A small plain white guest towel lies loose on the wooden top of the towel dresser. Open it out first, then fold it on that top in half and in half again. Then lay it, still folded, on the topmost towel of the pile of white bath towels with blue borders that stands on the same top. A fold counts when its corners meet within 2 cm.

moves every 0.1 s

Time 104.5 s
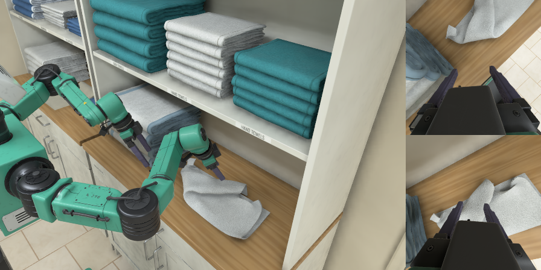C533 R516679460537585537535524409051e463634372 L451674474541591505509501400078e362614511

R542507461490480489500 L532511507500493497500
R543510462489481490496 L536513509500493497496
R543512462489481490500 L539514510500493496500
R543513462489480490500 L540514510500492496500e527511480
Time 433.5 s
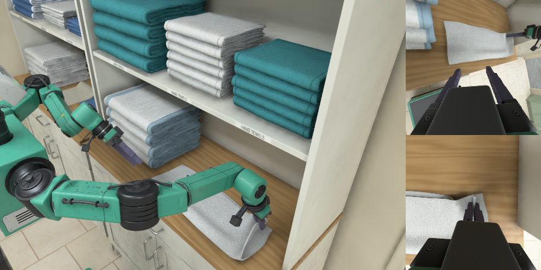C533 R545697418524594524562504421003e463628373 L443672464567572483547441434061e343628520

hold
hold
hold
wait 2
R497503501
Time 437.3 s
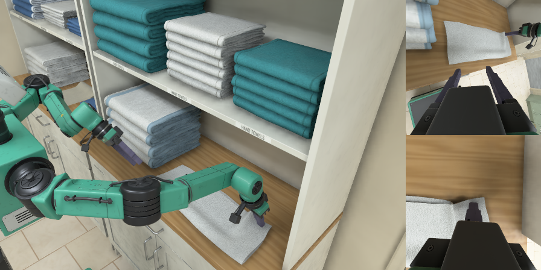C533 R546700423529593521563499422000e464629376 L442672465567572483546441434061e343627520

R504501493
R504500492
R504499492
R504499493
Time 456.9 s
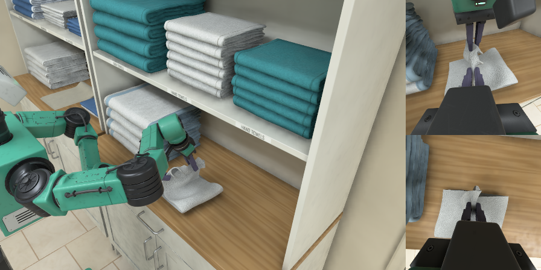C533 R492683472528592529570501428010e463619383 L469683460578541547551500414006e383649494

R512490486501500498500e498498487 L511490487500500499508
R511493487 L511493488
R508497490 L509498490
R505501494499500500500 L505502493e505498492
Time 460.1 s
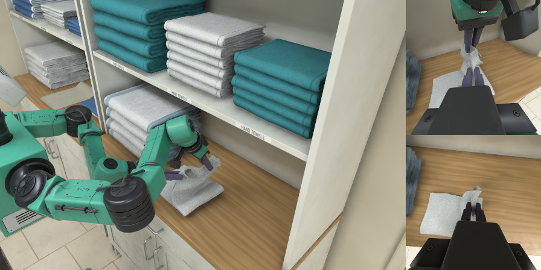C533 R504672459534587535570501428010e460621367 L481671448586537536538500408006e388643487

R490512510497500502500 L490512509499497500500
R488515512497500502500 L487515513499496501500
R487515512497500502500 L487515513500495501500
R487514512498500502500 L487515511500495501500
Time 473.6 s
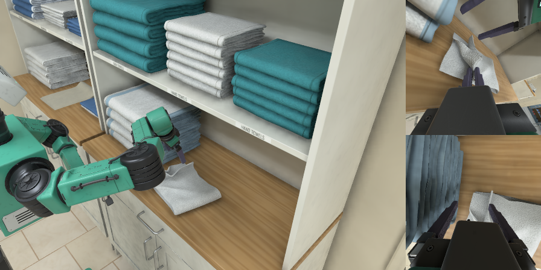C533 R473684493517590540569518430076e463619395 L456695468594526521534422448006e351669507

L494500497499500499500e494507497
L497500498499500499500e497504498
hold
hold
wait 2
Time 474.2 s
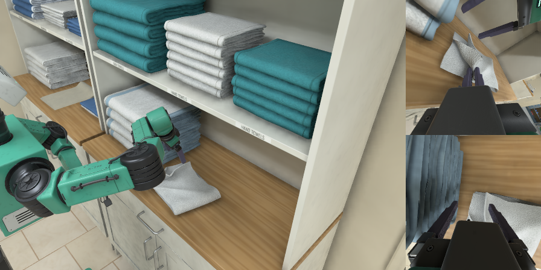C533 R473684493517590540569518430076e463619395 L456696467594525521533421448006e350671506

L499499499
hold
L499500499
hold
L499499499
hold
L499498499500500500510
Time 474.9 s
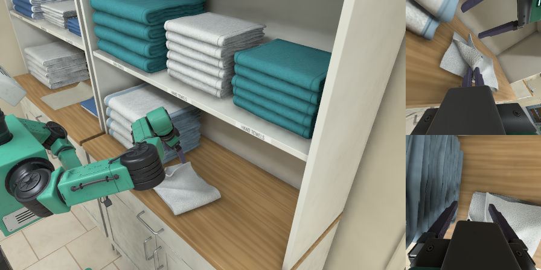C533 R473684493517590540569518430076e463619395 L456696467594525521533421448006e350671506

L500497498
L501495497500500500520
L501495497
L499497498
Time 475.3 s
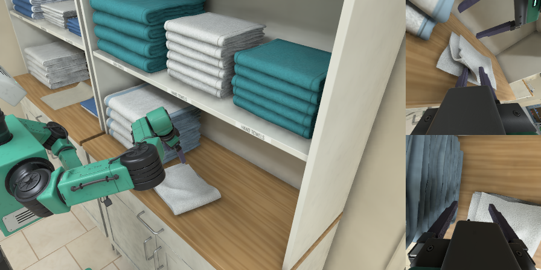C533 R473684493517590540569518430076e463619395 L456694466594526521533421448026e351671506

L497499500
L495500504
L493500508
L490500510500500500503
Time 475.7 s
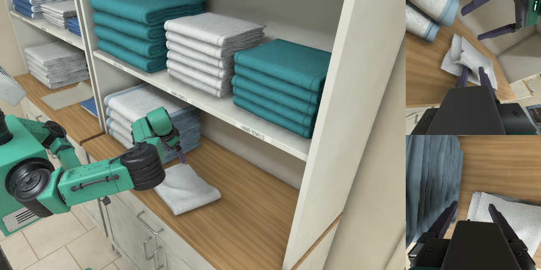C533 R473684493517590540569518430076e463619395 L454694468594526521533421448026e349671507

L489500511
L489500511e488493508
L489500512
L488500513501500500500
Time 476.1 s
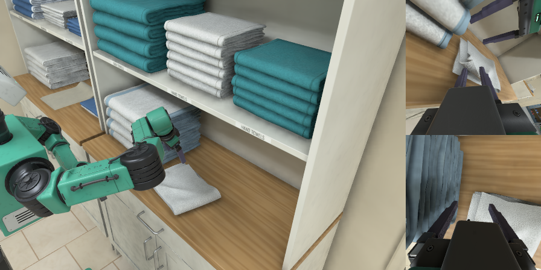C533 R473684493517590540569518430076e463619395 L450695473594526521533421448029e343668510

L487499512502500501500
L486499512503500502500
L486497510505500503500
L486496508507500504507
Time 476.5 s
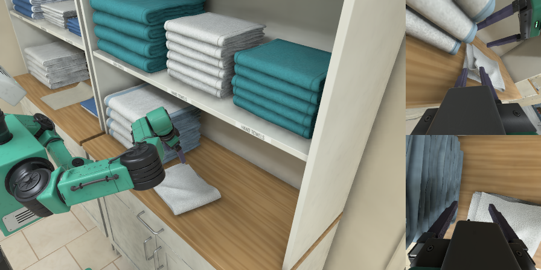C533 R473684493517590540569518430076e463619395 L444694478593528523536426444029e336666513

L485494505509500506500e495489506
L485493502511499507514
L486493500513499508500
L488493498514500509509
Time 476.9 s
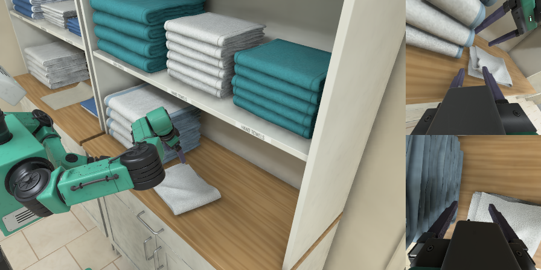C533 R473684493517590540569518430076e463619395 L438692479590534528543440432052e335662514

L489494496515500509500
L490495495515499509509
L492495495514499509500e518499499
L493495495514500509509e519497499
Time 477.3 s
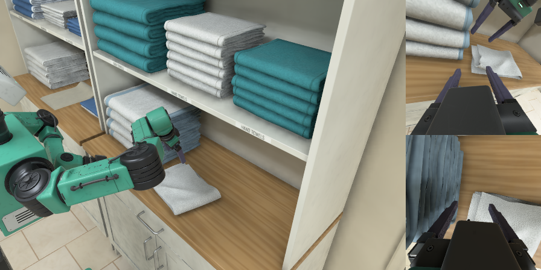C533 R473684493517590540569518430076e463619395 L434689477585539536550463422070e340662514

L493495495515500509500
L494496496513499508500
hold
hold
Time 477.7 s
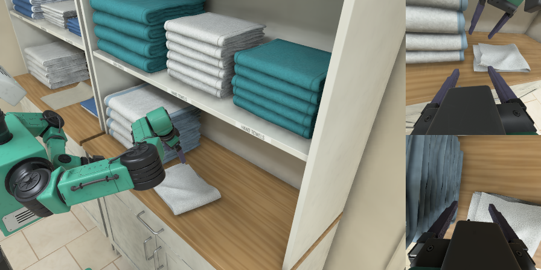C533 R473684493517590540569518430076e463619395 L432688476581541542553479418070e346662513

L499499500500500500500
hold
hold
R507506498495504498492 L499500499
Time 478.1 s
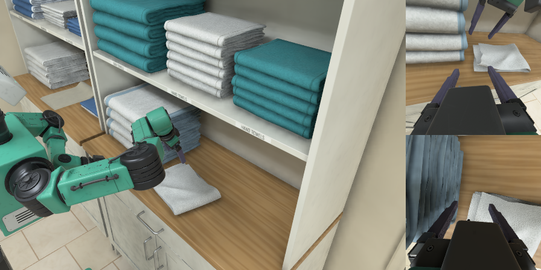C533 R474684492517590539568518429076e463619395 L432688476581541542553479418070e346662513

R515513497491507496482e496497522
R517517498489508495500
R517515498490508494495
R514515497492507495500
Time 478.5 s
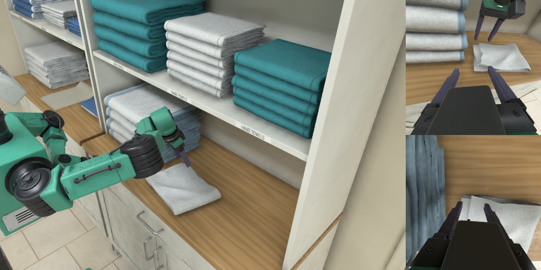C533 R481691492527594522560502420053e461619404 L432689476581541542553479418070e346662513

R510513498494505496500
R505512498
R502510499499501499500
R500509499
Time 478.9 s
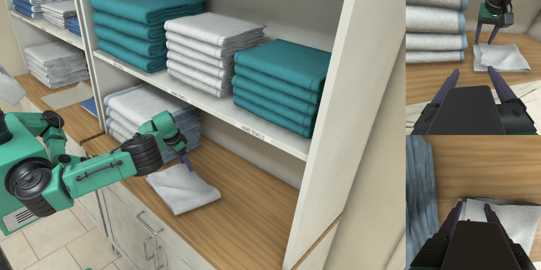C533 R483697491530594517557496418053e460621409 L432688476581541542553479418070e346662513

R499507499
R499505500
R499505499
R499503499
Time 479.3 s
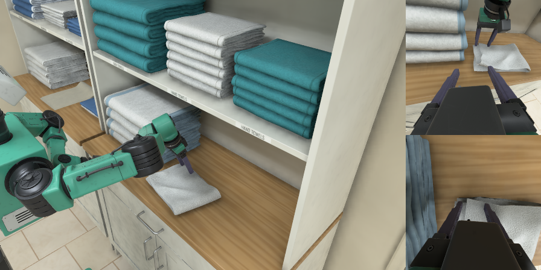C533 R483699491530594517557496418053e460622409 L432688476581541542553479418070e346662513

hold
hold
R500501498500500500490
R501501497500500500490
R502501496500500500490
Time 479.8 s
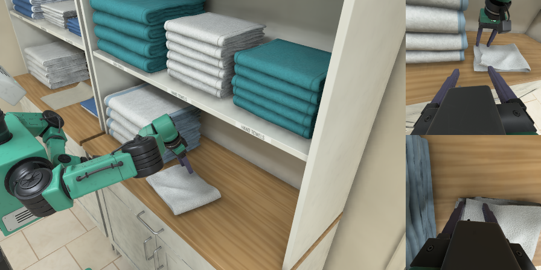C533 R484699491531594517557496418043e460622409 L432688476581541542553479418070e346662513

R503500495500500500490
R503500494499500500490
R503501494499500500490
R503501495499500499490
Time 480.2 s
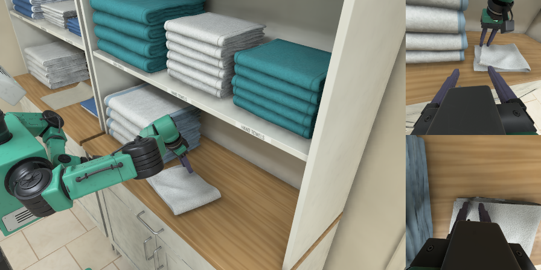C533 R485699489531594517558496418023e461622408 L432688476581541542553479418070e346662513

R503501495498500499490
R503501494498500499490
R502500495499500499493
R503500494500501500493
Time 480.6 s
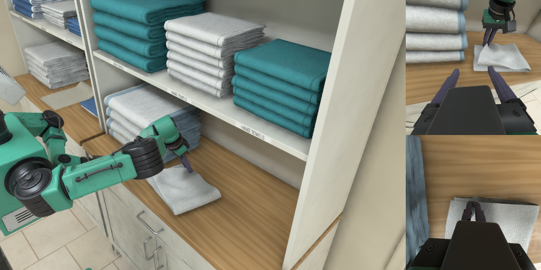C533 R486699488532593515558493419007e461622407 L432688476581541542553479418070e346662513

R503501494
hold
R501501497499500500500
hold
hold
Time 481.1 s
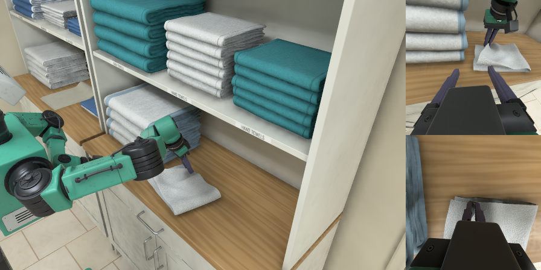C533 R487699487532594515557494418007e461622406 L432688476581541542553479418070e346662513

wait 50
R500499499500500500500e499498502
R499496499e499497501
R498495500e499498502
R498495502e498497503
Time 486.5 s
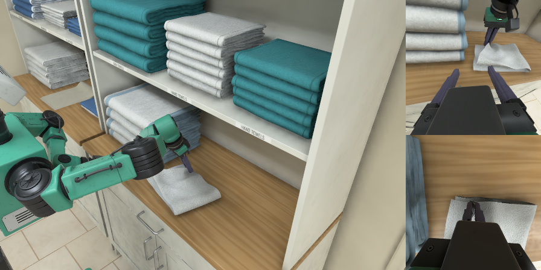C533 R486697487532594515557494418006e461621406 L432688476581541542553479418070e346662513

R497495504
R496496503500500501490
R497497502
R498498501501500500500
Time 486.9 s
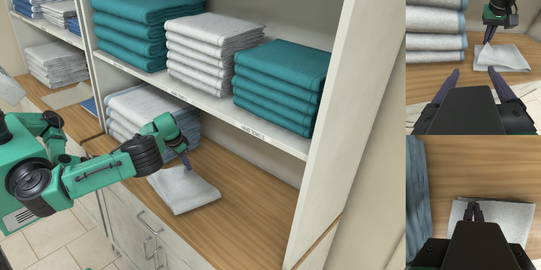C533 R485696488531594515557494418004e460620407 L432688476581541542553479418070e346663513

R499499500
hold
hold
hold
R497500502
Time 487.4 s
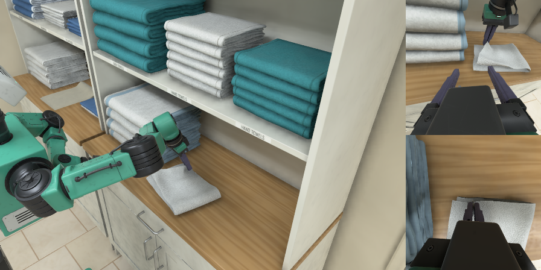C533 R485696488531594516557494418004e460620407 L432688476581541542553479418070e346663513

R495500504
R494500505
R494501505
R494501504
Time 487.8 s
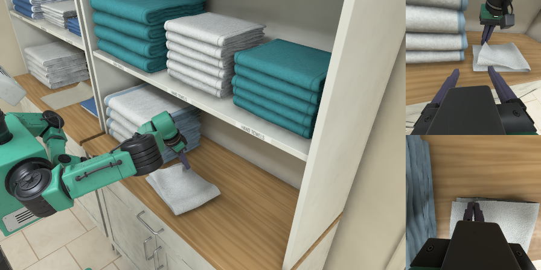C533 R483696490531594516557494418004e460621409 L432688476581541542553479418070e346663513

R495501504
R496500502
R498500501
hold
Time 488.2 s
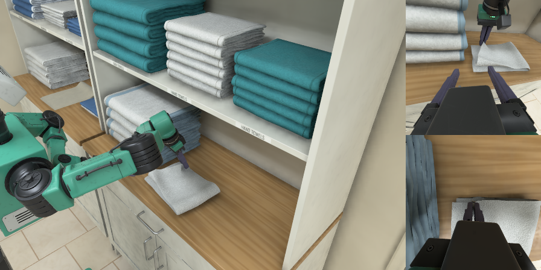C533 R482697492531594516557494418004e459621410 L432688476581541542553479418070e346663513

hold
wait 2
R499500499499500507500 L506497500503495505497
R498500498499500514500 L512495500505490510500
R498501497499500517500 L515495498506488513500
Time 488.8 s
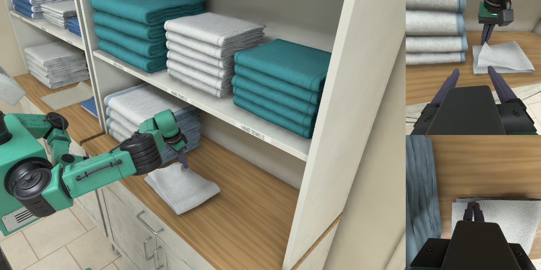C533 R482697492523596515558499418004e459622410 L435688476575545549560485421067e354664510

R498501497499499517500 L514495498506488513497e541501477
R497500498498499516500 L513494499506489512500e540492478
R496500498498499514500 L514495500506490512497e543466486
R496500499499500510500 L516497506506491512500e537460489
